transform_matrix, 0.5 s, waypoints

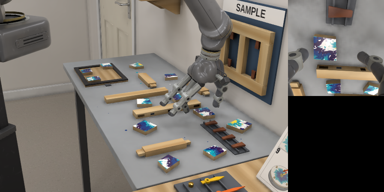R 428 -458 868, 8 13 -99, -79 61 1, 93, tips 0 -64 176, 30 124 157, 0 52 178, -30 124 157. Base. Camera -577 -792 1355, 80 44 -40, 48 -88 0
matrix: -0.603 -0.794 0.080 0.428 -0.783 0.608 0.129 -0.458 -0.151 0.015 -0.988 0.868; gripper: 0.093; thumb: 0.000 -0.064 0.176; index: 0.030 0.124 0.157; middle: 0.000 0.052 0.178; ring: -0.030 0.124 0.157
base: 0.000 0.000 0.000

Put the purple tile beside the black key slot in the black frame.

matrix: -0.601 -0.795 0.083 0.428 -0.785 0.607 0.127 -0.458 -0.152 0.011 -0.988 0.868; gripper: 0.061; thumb: 0.000 -0.047 0.173; index: 0.030 0.125 0.157; middle: 0.000 0.036 0.162; ring: -0.030 0.125 0.157
